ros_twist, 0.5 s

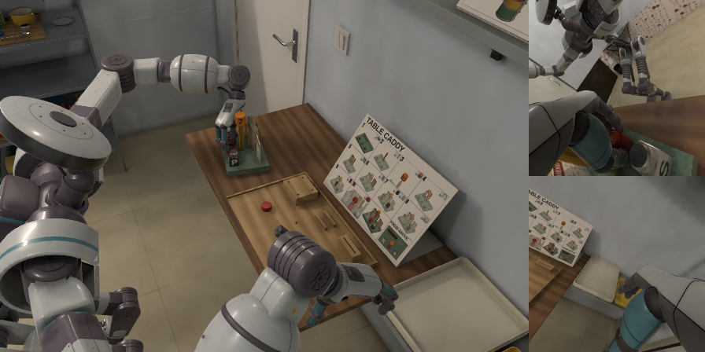R 675 -497 336, 0 0 -100, 100 0 0, 119, tips 21 -14 152, 30 130 154, 6 130 155. L 642 435 64, 9 -19 -98, 67 74 -8, 29, tips 21 -33 154, 34 -82 155, 9 -83 154. Camera 386 -908 1122, 21 71 -67, 96 -28 0

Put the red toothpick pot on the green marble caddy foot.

right_twist: {linear: {x: 0.000, y: 0.000, z: 0.000}, angular: {x: 0.00, y: 0.00, z: 0.00}}
right_gripper: {position: 0.119}
right_thumb: {thumb_x: 0.000, thumb_y: 0.000, thumb_z: 0.000}
right_index: {index_x: 0.000, index_y: 0.000, index_z: 0.000}
right_middle: {middle_x: 0.000, middle_y: 0.000, middle_z: 0.000}
left_twist: {linear: {x: 0.000, y: 0.000, z: 0.040}, angular: {x: 0.00, y: 0.00, z: 0.02}}
left_gripper: {position: 0.038}
left_thumb: {thumb_x: 0.000, thumb_y: 0.013, thumb_z: 0.001}
left_index: {index_x: 0.000, index_y: -0.010, index_z: 0.000}
left_middle: {middle_x: 0.000, middle_y: -0.011, middle_z: 0.000}
